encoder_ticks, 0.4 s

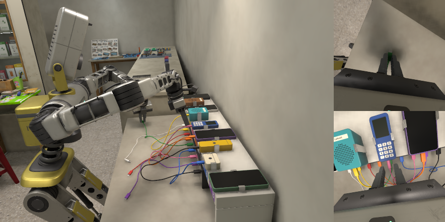R joints 110 11 -104 76 96 -78 66, 546 -20 169, 30 -2 -95, -4 -100 0, 26. L joints 101 70 -113 123 78 -93 155, 342 348 36, -6 30 -95, 98 21 0, 11. Torso joints 331. Base. Camera 393 -988 610, 7 93 -37, 99 -10 -6
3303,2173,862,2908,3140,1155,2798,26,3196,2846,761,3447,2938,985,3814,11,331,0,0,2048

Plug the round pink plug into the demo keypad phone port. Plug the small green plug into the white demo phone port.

3385,2263,867,3083,3181,1111,2959,26,3264,2804,826,3463,3008,913,3702,0,329,0,0,2048
